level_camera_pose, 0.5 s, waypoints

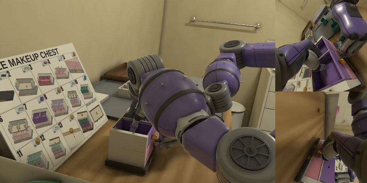R 92 378 686, -80 58 17, -21 0 -98, 2, tips 15 34 124, 16 59 125, 7 44 63, -10 42 57. L 23 341 709, -25 96 8, -25 2 -97, 29, tips 15 -24 124, 21 -69 125, 4 -69 125, -13 -70 122. Base. Camera 426, 3 32 95, 100 -9 0
R523595422420558517479500402002t500500500i500500500m500500500r500500500 L506585427475596508475502403029t500500500i500500500m500500500r500500500 B500500500

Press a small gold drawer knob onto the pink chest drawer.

R522595422420558517479500402000t500509497i501491498m500500501 L506588427475597506475500403033i501493502
